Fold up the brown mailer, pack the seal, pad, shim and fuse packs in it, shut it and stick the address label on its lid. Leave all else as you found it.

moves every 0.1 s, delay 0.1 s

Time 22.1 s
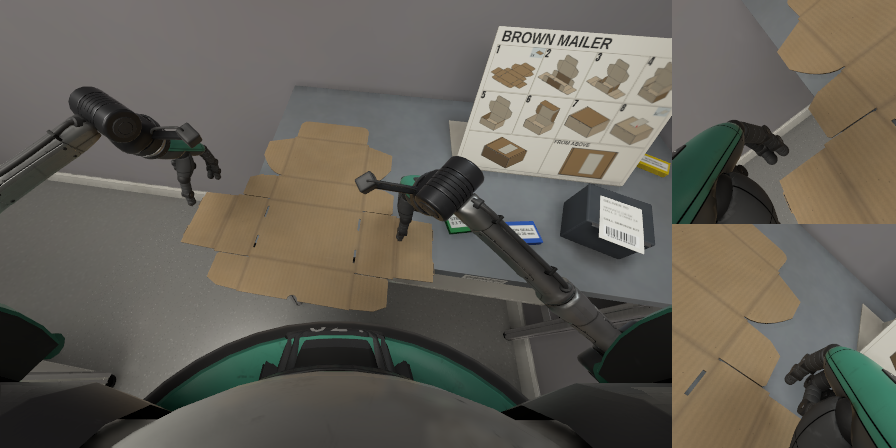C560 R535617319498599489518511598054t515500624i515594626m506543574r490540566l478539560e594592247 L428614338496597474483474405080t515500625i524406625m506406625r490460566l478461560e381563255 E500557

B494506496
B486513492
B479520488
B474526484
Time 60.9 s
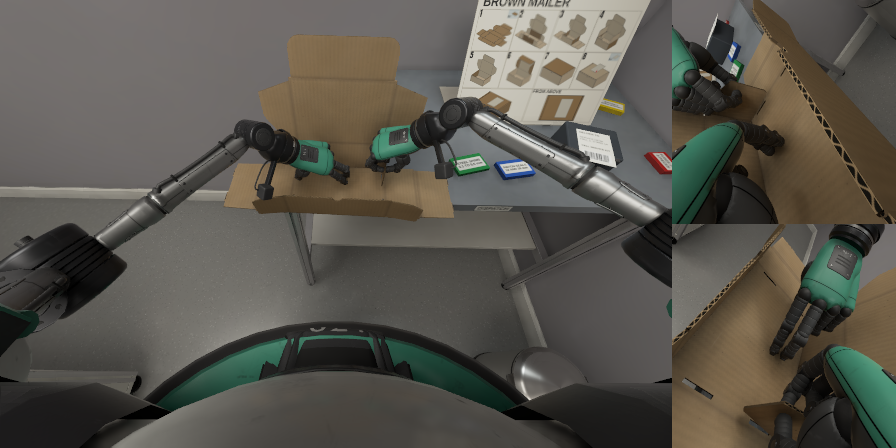C560 R530622356503598521401500514000t517536606i519550607m507546560r490543556l478542551e602566279 L493628357506593537400504506096t513511622i524392623m506394625r490460566l478461560e413581280 E500557

R503517501
hold
R503517503
hold
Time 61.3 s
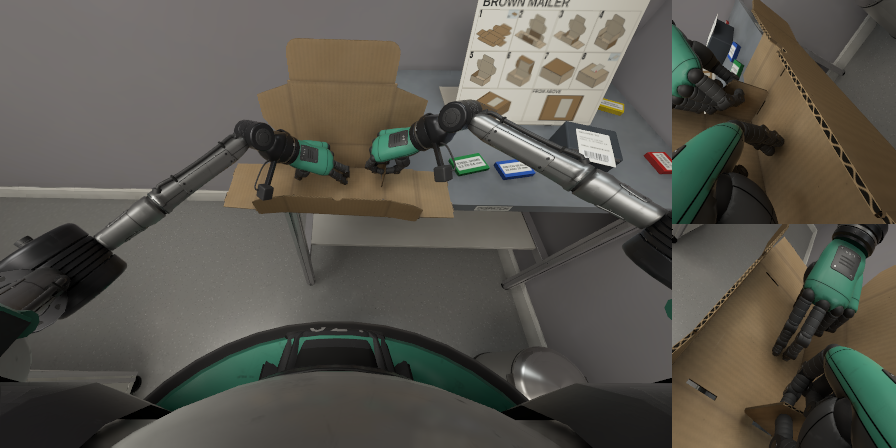C560 R530623355503597522401500514000t517536606i519550607m507546560r490543556l478542551e602567279 L492628357506593537400504506096t513511622i523392623m506394625r490460566l478461560e413581280 E500557

hold
Lt506497501
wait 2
R504517504
hold
R503517502 Li503517504
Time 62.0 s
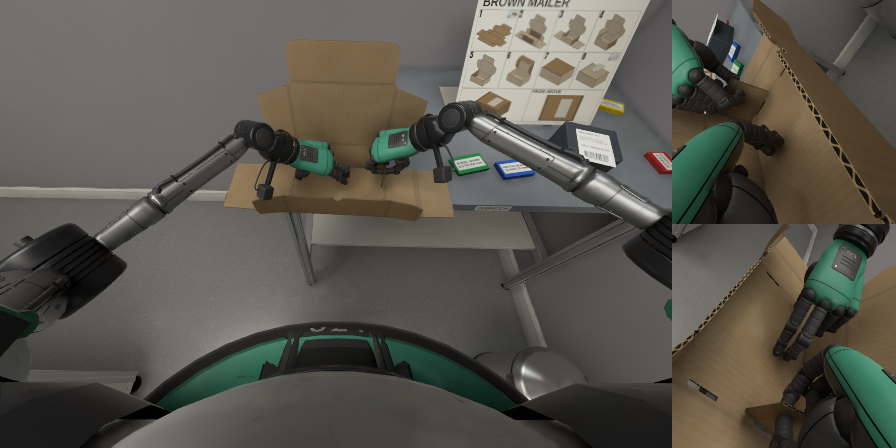C560 R530623355503597522401500514000t516536606i519550607m507546559r490543556l478542551e602567279 L493628357506593537400504506096t513511622i523392623m506394625r490460566l478461560e413581280 E500557

R503518500
hold
hold
hold
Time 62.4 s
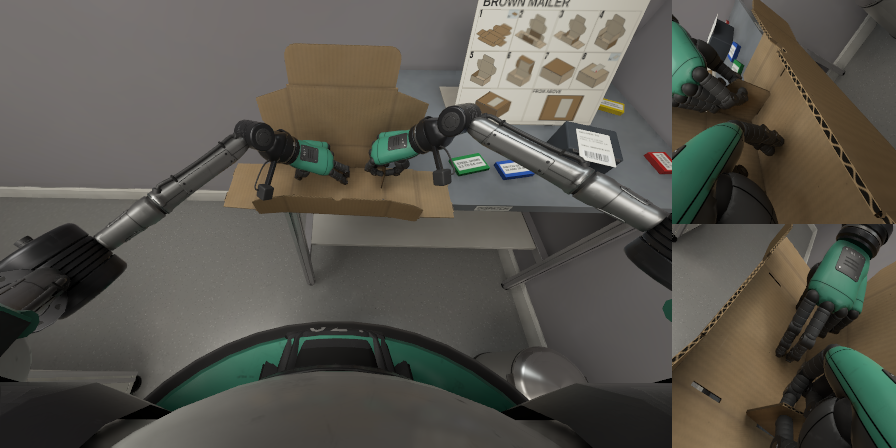C560 R530624354503597523401500514000t516535606i520549607m507545559r490543556l478542551e603567278 L493628357506593537400504506096t513511622i524392623m506394625r490460566l478461560e413581280 E500557

R503517503
hold
hold
R504518502
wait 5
Li503517505
hold
hold
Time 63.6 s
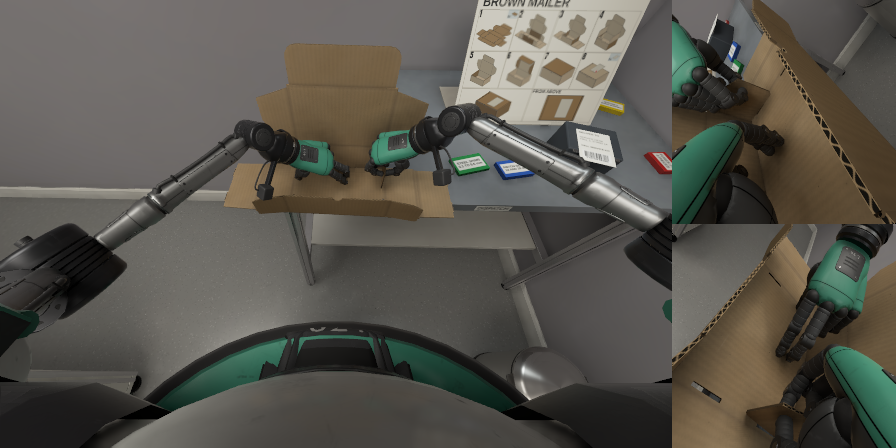C560 R530624354503597523401500514000t516535606i520549607m507545559r490543556l478542551e603567278 L493628357506593537400504506096t513510622i524392623m506394625r490460566l478461560e413581280 E500557

Li504517504
hold
Lt505494503i503515504m500501500
L497506501t503492503i501512503m500507500
L497491501t502494502i500515503m500512500
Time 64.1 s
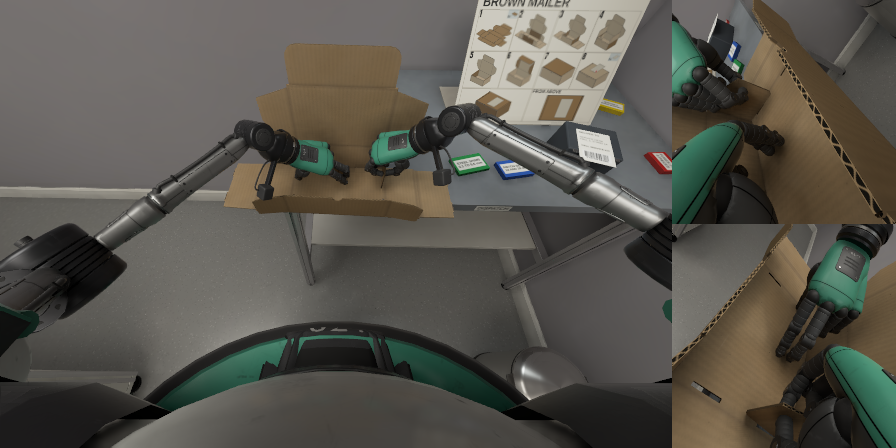C560 R530624354503597523401500514000t516535606i520549607m507545559r490543556l478542551e603567278 L493628357506593537400504506096t513510623i524392623m506394625r490460566l478461560e413581280 E500557

L498475501497495504500t502498501i500518502m500512500
R504518502 L500464502495488500500i500512500m500512500
L499461501494484498500i500509499m500512500
L498462500493482497500t500502500i500510500m500512500
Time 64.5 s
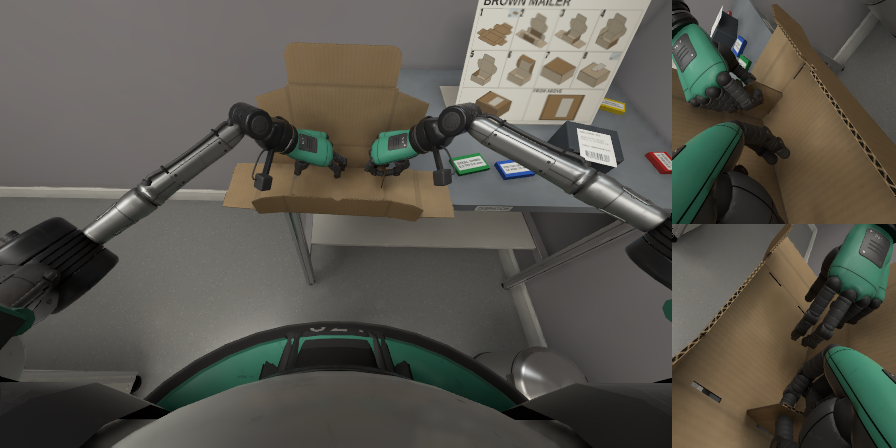C560 R530623354503597522401500514000t516535606i520549607m507545559r490543556l478542551e603567277 L491619355500594534400501498082t515506625i524411626m506408625r490460566l478461560e411579281 E500557

L493468494493482497500t500499500i499500500m501500500
L486475487493482497500t500490501i500502500m500501499r500500498l501500499
L480482481493482497500t500499500i500504500m500504500r500501500l501500500
L477487478493481496500t500497499i500504500m500505500
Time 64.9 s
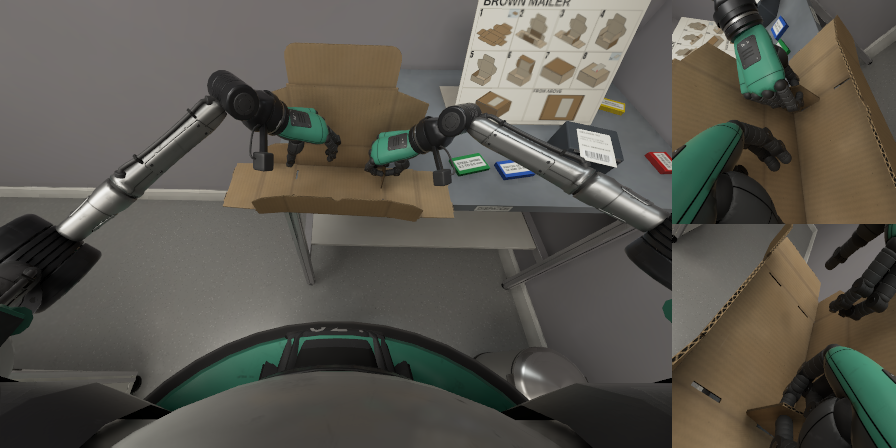C560 R530624354503597522401500514000t516535606i520549607m507545559r490543556l478542551e603567277 L488605351497597525404504472073t515503625i523416626m507415625r490460566l479461559e406576279 E500557

L475493476492481496500t500493499i500504500m500505500r500500501
L474497475492482496500
L474501476493482497500t500490500
L475505475493482497500t500489500
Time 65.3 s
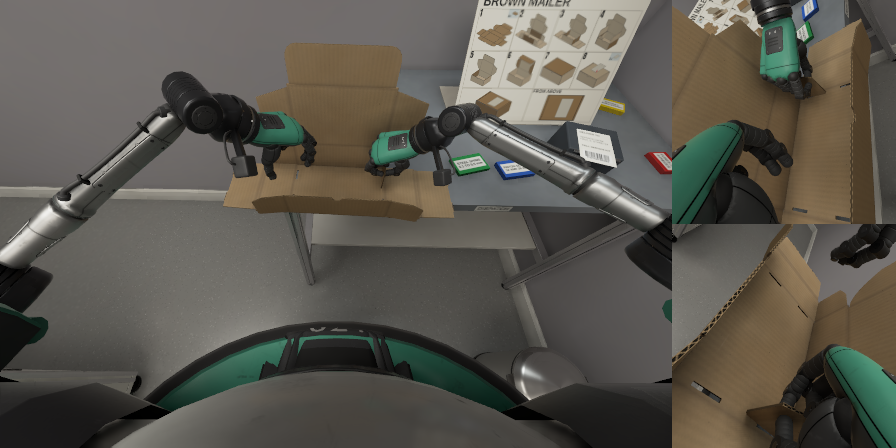C560 R530624354503597522401500514000t516535606i520549607m507545559r490543556l478542551e603567278 L477600340498599515415506447059t515495625i524422626m506422625r490460566l479461560e395575270 E500557

L475507475492482496500t500496500i500503500m500503500r500500499
L474508475492482496500t500501500i500501500m500500501
L474508476492482497500t500498500
L474509476493482497500t500495500i500501500m500501500
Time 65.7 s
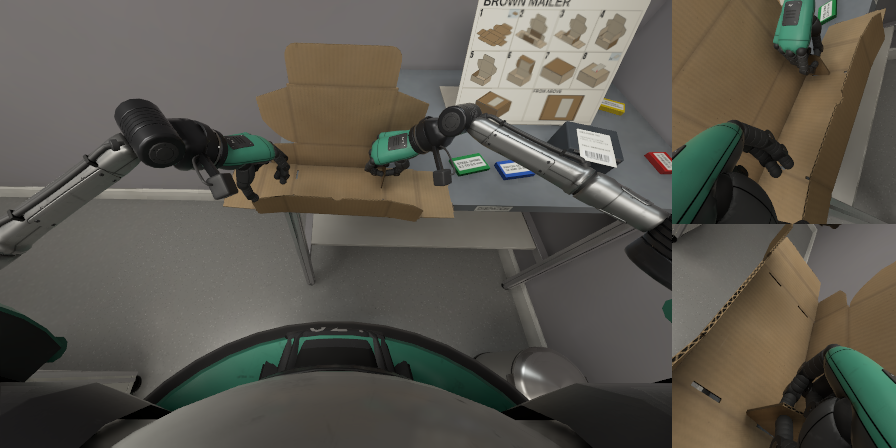C560 R530624354503597522401500514000t516535606i520549607m507545559r490543556l478542551e603567278 L466602328501600505432504427050t515489625i524424626m506424625r490460566l479461560e385569256 E500557

L478516481493482496500t500499500i500499500m500499500
L484526487492482496500t500498500
L490535496493485497500m500499500
L495539504495489498500
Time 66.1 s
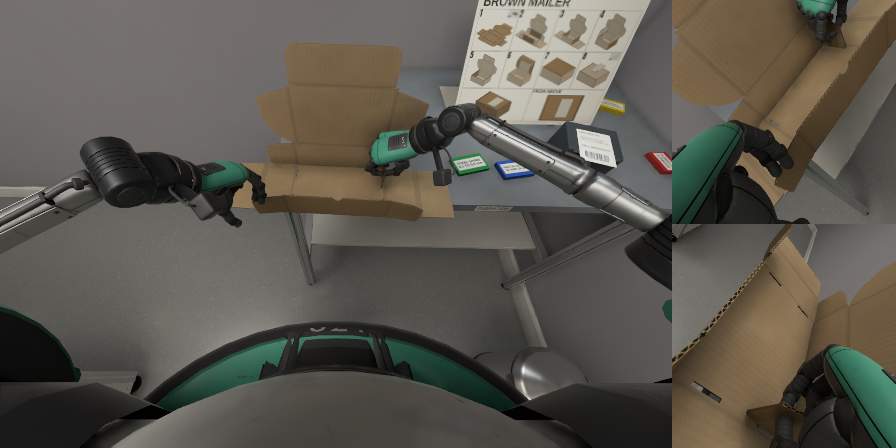C560 R530624354503597522401500514000t516535606i520549607m507545559r490543556l478542551e603567278 L457608318507600496453499411048t515486625i524423626m506423626r490460566l479461560e377559245 E500557

L499530506497494499500
hold
hold
L501501503
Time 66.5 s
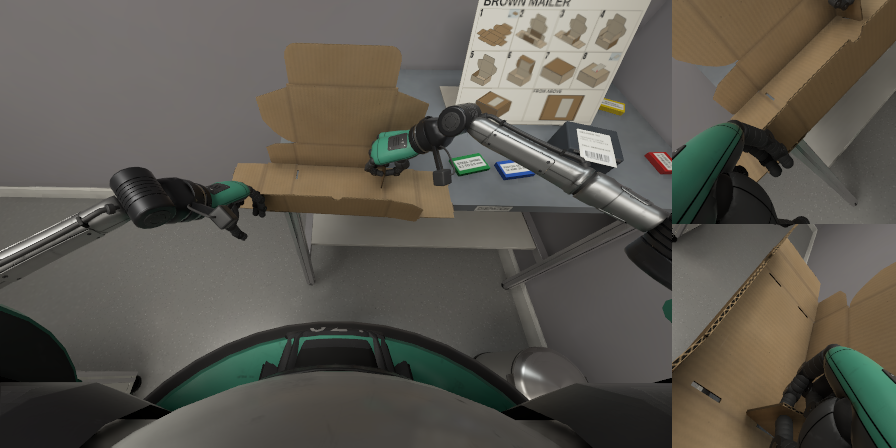C560 R530624354503597522401500514000t516535606i520549607m507545559r490543556l478542551e603567278 L456619318510599492463496407047t515485625i524422626m506423626r490460566l479461560e379564243 E500557

hold
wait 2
L501502505
L501502507m500499500
L501502506m500499499
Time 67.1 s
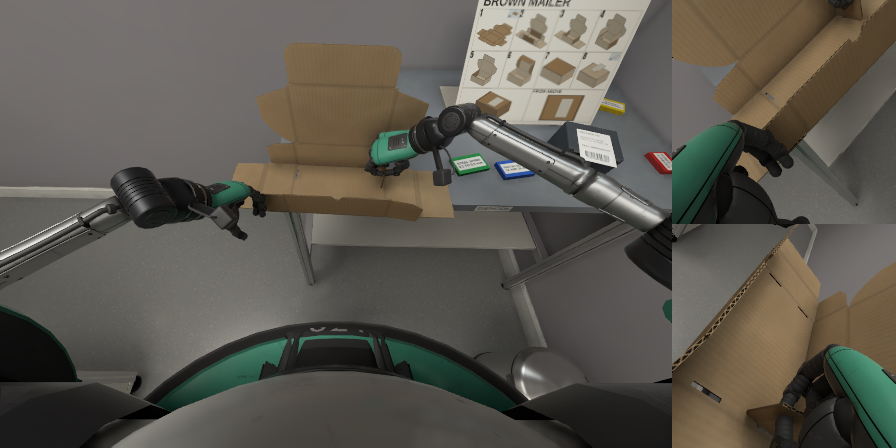C560 R530624354503597522401500514000t516535606i520549607m507545559r490543556l478542551e603567278 L456619318509599492463496407047t515485625i524422626m506423626r490460566l479461560e379564243 E500557

L501502504
hold
Lm500499500
L501500510499498499500t500495500i500504500m500503501
L502494525498494497500m500504501
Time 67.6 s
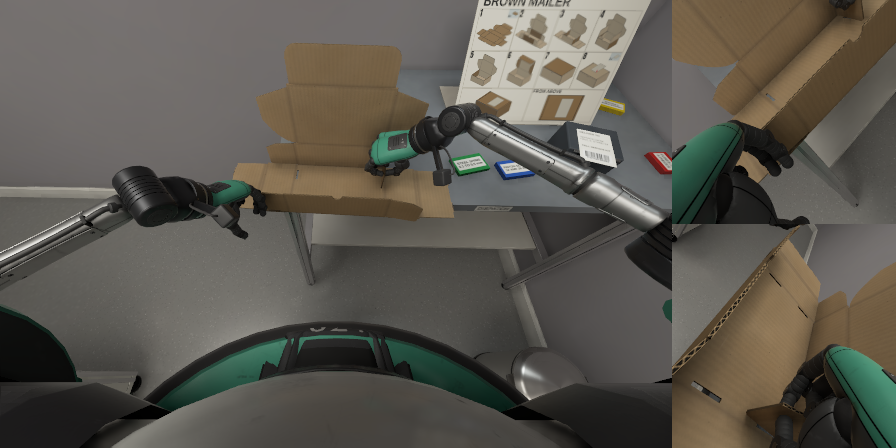C560 R530624354503597522401500514000t516535606i520549607m507545559r490543556l478542551e603567278 L456619319509599492463496407047t515485625i524422626m506422625r490460566l479461560e379565243 E500557

L504491534498491496500t500499500i500501500m500500501
L507494529498490497500t500493499i500503500m500502500l500500499
L510499520499489499500t500499500i500501500l499500500
L511500516500489500500l500500501
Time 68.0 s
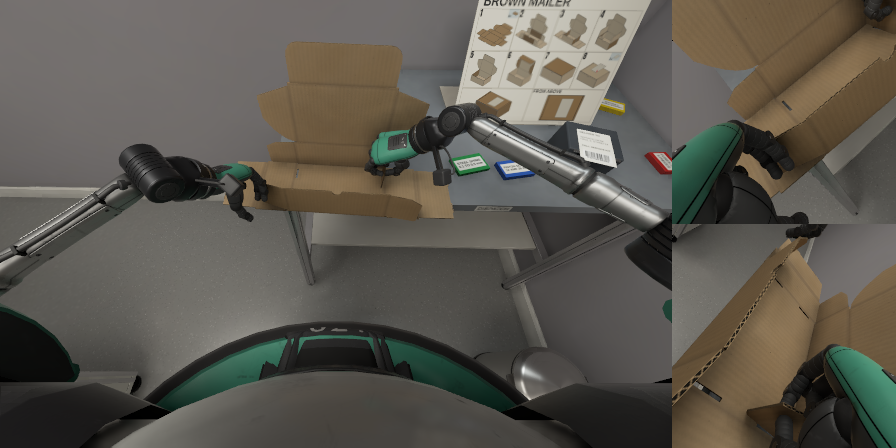C560 R530624354503597522401500514000t516535606i520549607m507545559r490543556l478542551e603567277 L458617328515599491473496404039t515480625i524426626m506426626r490460566l479461559e384572248 E500557

L512500515500488500500m500499500r500500501l500500501
L513501513500487500500t500501500l501500500
L515501510500486500500m500498500
L517502509500486500500i501498500
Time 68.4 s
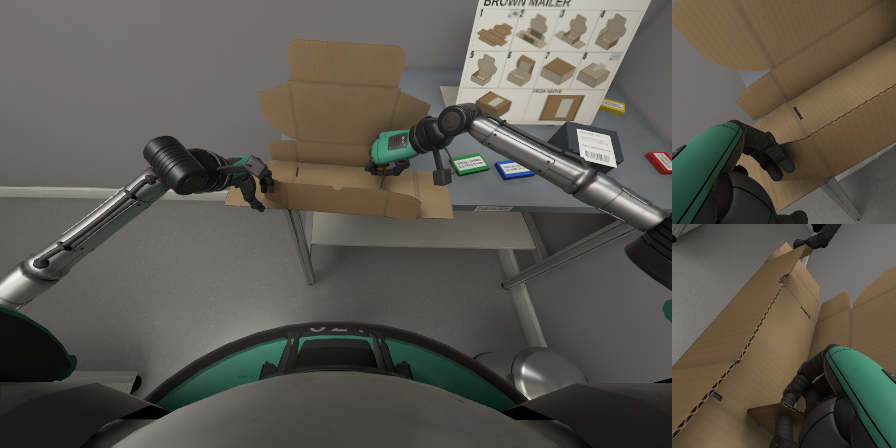C560 R530624354503597522401500514000t516535606i520549607m507545559r490543556l478542551e603567278 L462616333516598494490496401037t515479625i523428625m506428625r490460566l478461560e391580253 E500557

L519501509500487500500t500499500i501498500m501500500
L521502507500489500500m500501500
L523502505t500496500i501501501m500504500
L523503503499503500500t500495499i501498501m500501500r500500499
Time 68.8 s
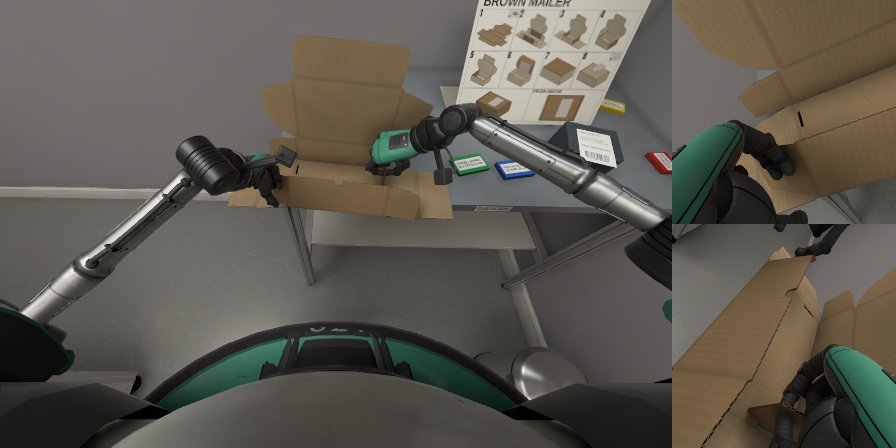C560 R530624354503598522401500515000t516535606i520550607m507545559r490543556l478542551e603567278 L469616335518598498509496401034t515479625i522432624m507427625r490460566l479461560e400587257 E500557

L520503502499510500500t500490498i501500500m500503499r500500498l500500498
L516503501499513500500t501485497i500505499m500504499r500500497l500500497
L514504500499513500500t501484496i500508498m501504499r500500497l501500497
L510503500499512500500i500507499m500504499r500500497l501499497
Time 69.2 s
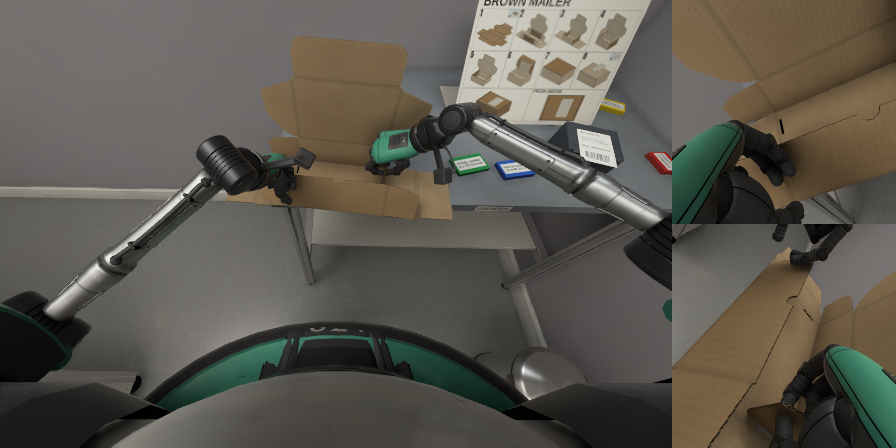C560 R530624354503598522401500515000t516535606i520549607m507545559r490543556l478542551e603567278 L476616335517598496501496400019t515468623i523434625m506434624r490460564l479461558e404588259 E500557

L507502500500510500500t501493498i500505499m500504499r500500497
Lt500497500m500502500r500500497l500500498
Lt499514504i501494502m501495503r500499504l500501504
Lm501493504
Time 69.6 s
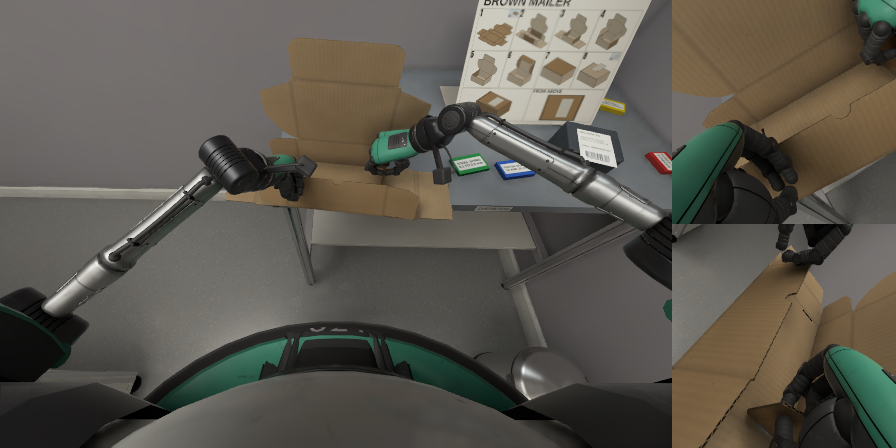C560 R530624354504598522401500514000t516535606i520549607m507545559r490543556l478542551e603567278 L479616334516598494488496401001t516457620i523442623m506440622r490460561l479460555e403587260 E500557

Lt499510503i500497502m501496503
Lr500500502
L501501502499501500500t500502501i500499500m500496501
L502502501499503500500t500502500
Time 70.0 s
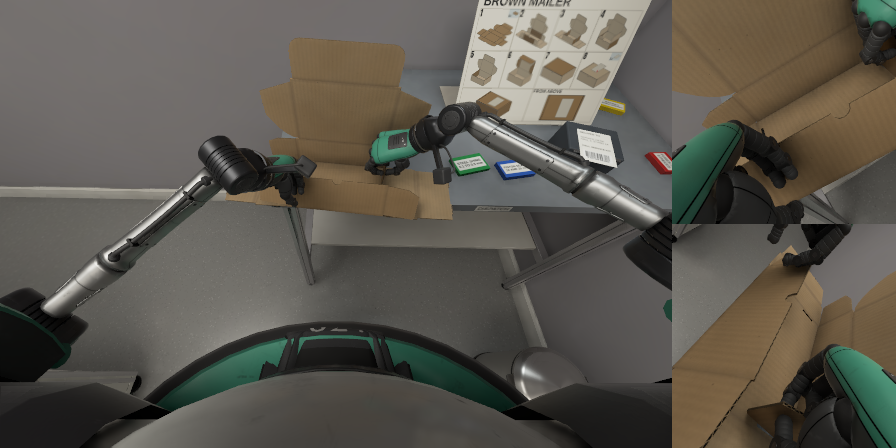C560 R530624354504598522401500514000t516535606i520549607m507545559r490543556l478542551e603567278 L479616334517598494488496401019t515470624i523436626m507437626r490459566l479461559e403587260 E500557

Lt500503500i500496500m500494500
L500502503500499500500t500505500i500495500m500492500
L498501505500495500500t500503500i500497500
L495500507499491500500t500506500i500495500m500489500e501500502
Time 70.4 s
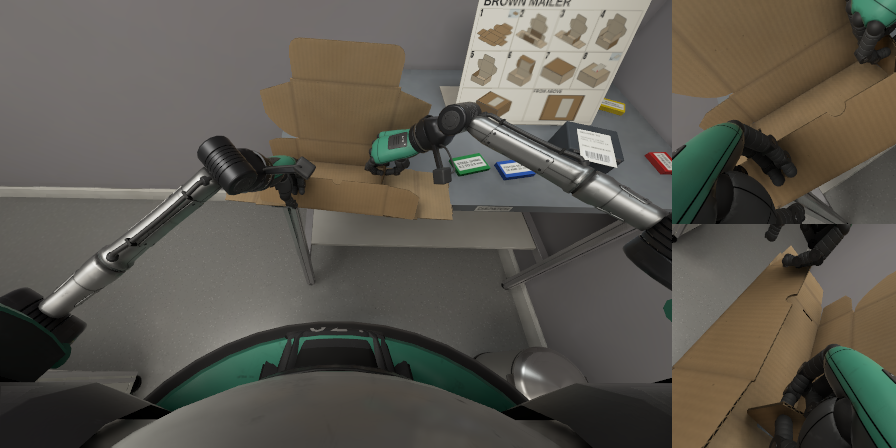C560 R530624354504598522401500514000t516535606i520549607m507545559r490543556l478542551e603567278 L479617333517598494486496401026t515474624i524433626m506433625r490460566l479461559e403587260 E500557

L492501507499488500500t500503500i500497500m500492500
L489501507500487500500t500504500i500496500m499491500
L486501505500488500500
L482501504499490500500
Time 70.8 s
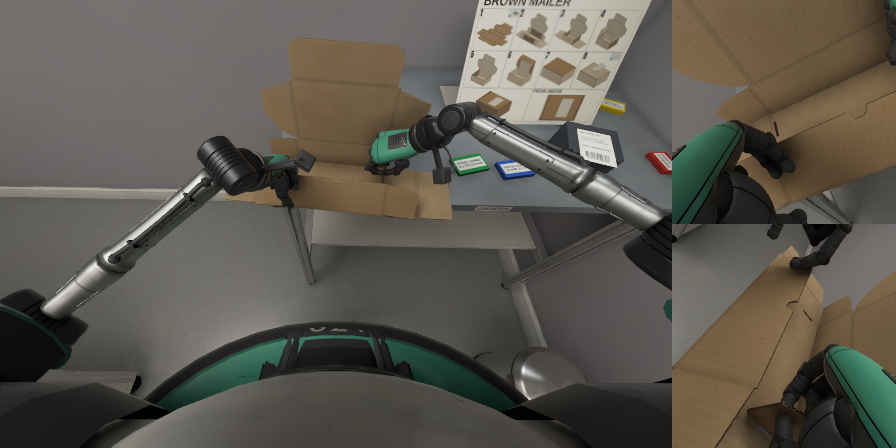C560 R530624354504598522401500514000t516535606i520549607m507545559r490543556l478542551e603567278 L476616335518598496501496400037t515478624i524428626m506425625r490460566l479461559e403588259 E500557

L482502503499492500500m500498501
L490501503m500500501
Lm500501501
Lm500502500
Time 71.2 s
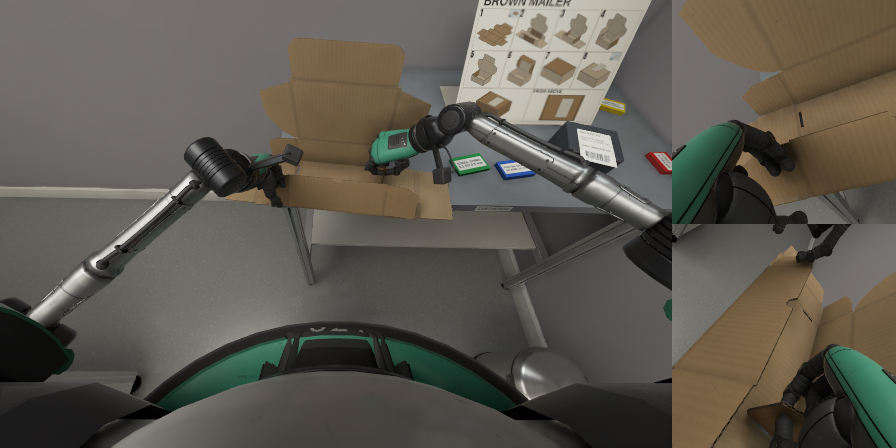C560 R530624354504598522401500514000t516535606i520549607m507545559r490543556l478542551e603567278 L469616335518598498513496401041t515480624i524426626m506422625r490460566l479461559e401587257 E500557

Lm500502500
Lm501502500
Lm501502500
L501502502
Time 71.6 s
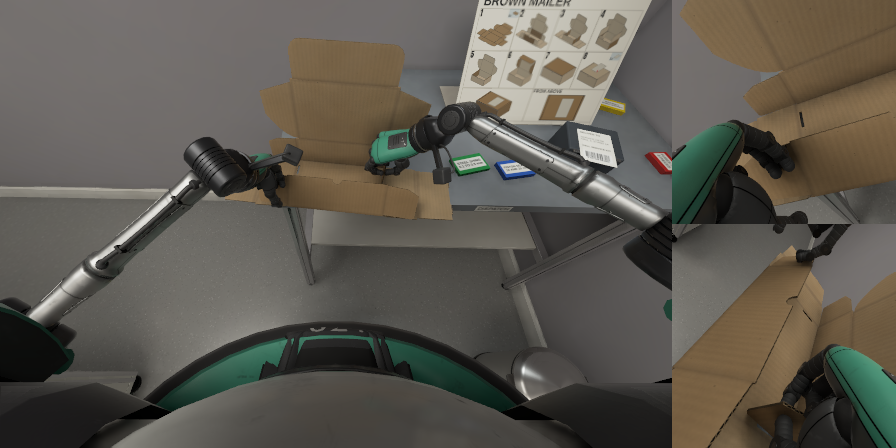C560 R530624354504598522401500514000t516535606i520549607m507545559r490543556l478542551e603567278 L469616335518598498512496401039t515480624i524426626m506425626r490460566l479461559e401587257 E500557

hold
hold
hold
L496498492501501501500
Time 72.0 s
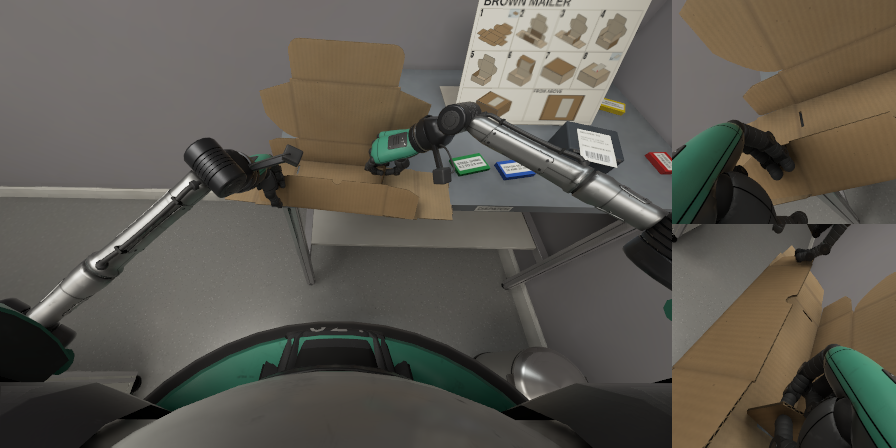C560 R530624354504598522401500514000t516535606i520549607m507545559r490543556l478542551e603567278 L469616335518598498512496401038t515480624i524426626m507427625r490460566l479461559e401587257 E500557

L492493482503503502500
L489487480504504503500
L488482486503504503500
L489479497503504503500
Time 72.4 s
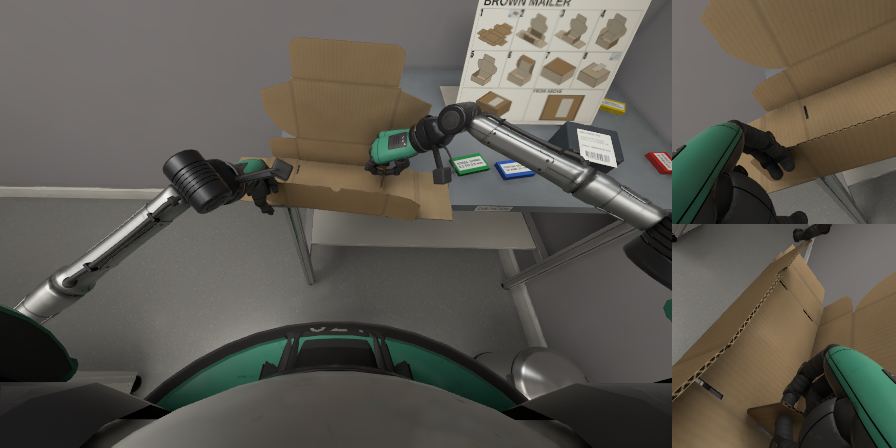C560 R530624354504598522401500514000t516535606i520549607m507545559r490543556l478542551e603567278 L465612328515599503509501400039t515480624i524426626m507427625r490460566l479461559e395584252 E500557

L489480508503505503500
L489489519504505503500
L490500524503504502500
L494503518502502501500
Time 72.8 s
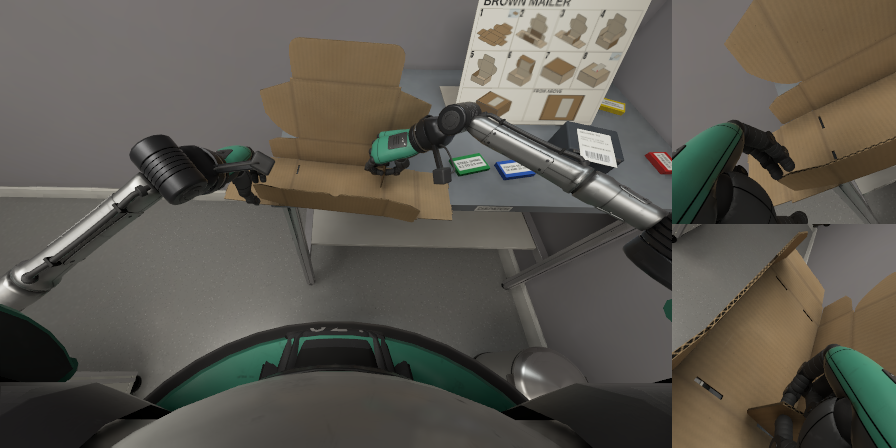C560 R530624354503598522401500514000t516535606i520549607m507545559r490543556l478542551e603567278 L460606332512599507502507400039t515480624i524426626m507427625r490460566l479461559e390579251 E500557

L498502509
hold
hold
L501504506500505501500t500497500i500504500m500503500
